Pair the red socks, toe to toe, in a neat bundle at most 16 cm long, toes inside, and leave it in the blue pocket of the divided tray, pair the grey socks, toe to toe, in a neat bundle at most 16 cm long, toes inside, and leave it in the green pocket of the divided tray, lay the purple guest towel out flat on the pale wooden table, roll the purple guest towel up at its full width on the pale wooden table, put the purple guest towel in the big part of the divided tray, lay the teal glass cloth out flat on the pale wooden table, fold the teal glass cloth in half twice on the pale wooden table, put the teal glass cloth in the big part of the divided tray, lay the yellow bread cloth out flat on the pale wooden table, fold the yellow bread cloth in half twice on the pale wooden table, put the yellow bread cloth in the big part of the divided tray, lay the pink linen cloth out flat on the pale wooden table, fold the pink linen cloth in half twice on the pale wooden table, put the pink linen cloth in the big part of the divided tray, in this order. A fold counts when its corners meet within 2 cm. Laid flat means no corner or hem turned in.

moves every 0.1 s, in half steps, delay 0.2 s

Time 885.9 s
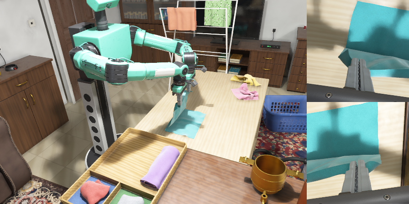C530 R518674545500600500456500410002e445596492 L536675584501600500453500412001e541636675

R420488539499500494500 L425492541499500494500e504486528
R422494539499500494500 L423496541497500495500e499504523
R427500540497500495500 L423498543497500495500
R427510542497500497500 L424504545497500497500
R427512542497500497500e498498498 L423510541499500494500e496508511
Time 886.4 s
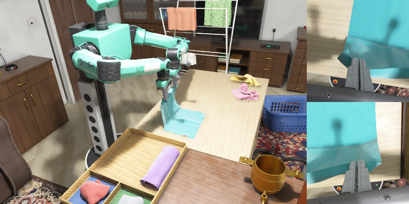C530 R499672556506600497456500410002e439593488 L517673595506600497453500412001e542634683

R425518541499500494500e500502500 L424518539499500494500e501490506
R427524540499500494500 L428526536497500497500e501494504
R430536537499500496500 L434536537498498498500e497516505
R438544534497500497500 L438546534500500498500e490534502
R441550531 L439554531499500496500
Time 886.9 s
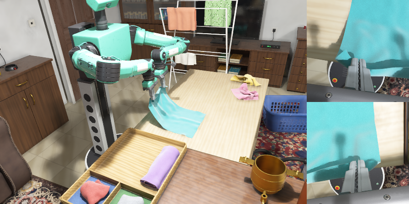C530 R480678566511599495456501410002e439595488 L498679605511599494453500412001e542636686

R443556529499500496500 L439558529497500497500
R442562527499500496500 L443560529497500497500
R448564525497500497500 L450560523499500496500
R452568525497500497500 L456566522499500496500
R458568523499500496500 L459570521e479544507
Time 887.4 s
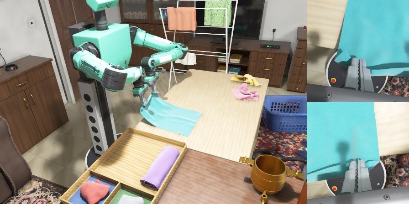C530 R466693573514599493456500410002e445607491 L484694612514599493453500412001e537648685

R463566520 L463570520498500498500e480540510
R471556516 L471560516e482532510
R480544512 L482544512
R488524509 L491522506
R495508503
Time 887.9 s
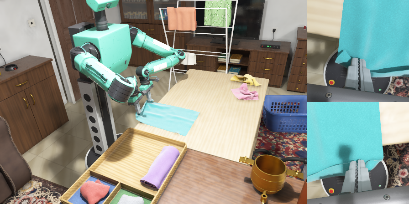C530 R458709578515599493456500410002e448623495 L476710616516598492453500412001e532657687

hold
hold
hold
R487504507501500504500 L485502507503500503500
R476508513504500509515 L475506516506500509514
R471508516507500515505e500502500 L469504519510500516506
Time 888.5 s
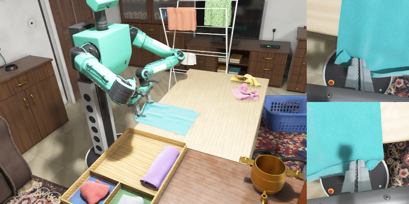C530 R457710578515599493456500410002e448624496 L476711617515599492453500412001e532658687

R470502515510500518522 L471498516510500520519
R479486509508504517500 L480480510508504517500
R490468502504510511521 L491462506506508511523
R503450495503522503500 L507448503503520503500
R508442490500532502506 L518444500500528502507e529450494
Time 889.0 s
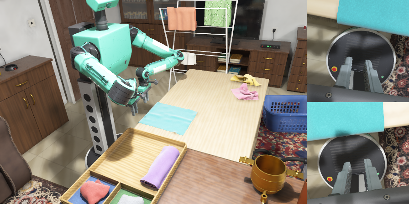C530 R451710581502600499455500411034e447623495 L469709620502600499451500413034e532658688

R517444482500538500500 L526446497500532500500e530442498
R522456477500538500503 L531454493500534500500
R528468476500538500500 L535468492500536500500
R528480476500538500500 L538480496500538500505
R532484477500538500500 L542486495500538500500
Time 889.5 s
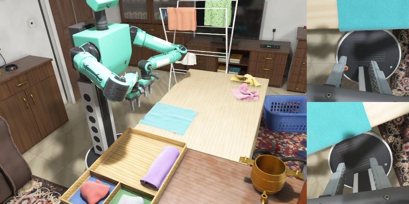C530 R455697577501600500431500428043e441616489 L476697620500600500430500428041e538645689

R534486478500538500505 L548490494500538500503
R538486476500538500500e486486491 L552490493500538500500
R540486475500538500503 L552490493500538498500
R540488475500538498500 L552490493500536498500
R537490474500538498503 L549490492500536500505
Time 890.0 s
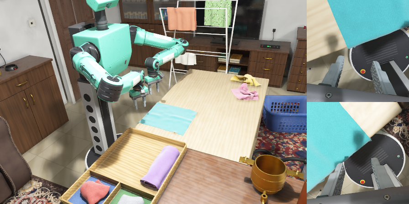C530 R464693570500600500410500456051e437613486 L488694618500600500410500456049e541636694

R537494474500538500500 L549492492500538500500
R537498474500538500500 L549494490500538500500
R535498474500538500500 L549496490500538498500e506472507
R535496474498538500500 L548498488500538498500
R535496474500536500500 L547498488500538500500
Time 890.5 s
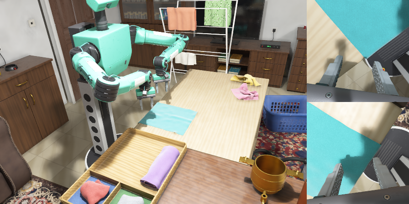C530 R475692564500600500401500489054e433613484 L501692615500600500401500488054e542629698

R537498474500536498500 L545498488500538500500
R539498473500538498500e503498503 L545496488500538500500
R542498475500538500500 L546496486500538498500
R542498477500538500500 L548498486500538498500
R540500477500536500500 L546500486500536500500
